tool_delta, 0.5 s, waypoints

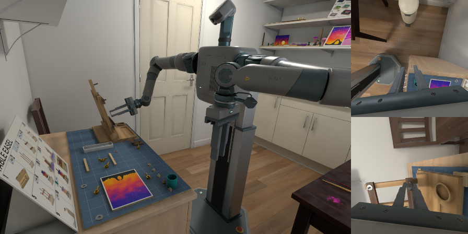R -413 408 1273, -82 28 -50, 36 93 -8, 22. L 156 307 576, -1 100 0, -69 0 -73, 30. Base. Camera 1324, 2 31 95, 100 -5 0

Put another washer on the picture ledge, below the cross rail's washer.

R499499516500500500479 L500500500 B500500500
